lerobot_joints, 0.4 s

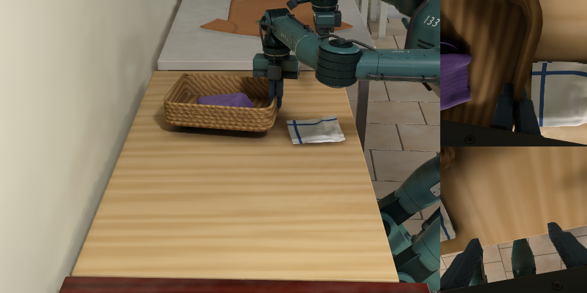R joints 99 48 -79 124 -74 101 -102, 348 -164 139, -1 0 -100, 0 -100 0, 86. L joints 95 14 -90 85 94 -91 -29, 474 11 68, 0 0 -100, -99 17 0, 5. Torso joints 249. Base. Camera 507 1676 758, 6 -90 -44, -100 -6 -2
{"right_j1.pos": 99.2, "right_j2.pos": 47.9, "right_j3.pos": -78.9, "right_j4.pos": 123.6, "right_j5.pos": -74.3, "right_j6.pos": 101.4, "right_j7.pos": -102.1, "right_grip.pos": 79, "left_j1.pos": 94.7, "left_j2.pos": 14.4, "left_j3.pos": -90.4, "left_j4.pos": 84.8, "left_j5.pos": 94.4, "left_j6.pos": -91.3, "left_j7.pos": -29.2, "left_grip.pos": 4, "t1.pos": 248.9, "forward.pos": 0.0, "left.pos": 0.0, "turn_left.pos": 0.0}

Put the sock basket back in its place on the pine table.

{"right_j1.pos": 99.2, "right_j2.pos": 48.0, "right_j3.pos": -78.9, "right_j4.pos": 123.7, "right_j5.pos": -74.3, "right_j6.pos": 101.4, "right_j7.pos": -102.1, "right_grip.pos": 79, "left_j1.pos": 93.2, "left_j2.pos": 13.3, "left_j3.pos": -91.2, "left_j4.pos": 84.6, "left_j5.pos": 92.6, "left_j6.pos": -89.6, "left_j7.pos": -28.3, "left_grip.pos": 0, "t1.pos": 249.0, "forward.pos": 0.1, "left.pos": 0.2, "turn_left.pos": 0.0}
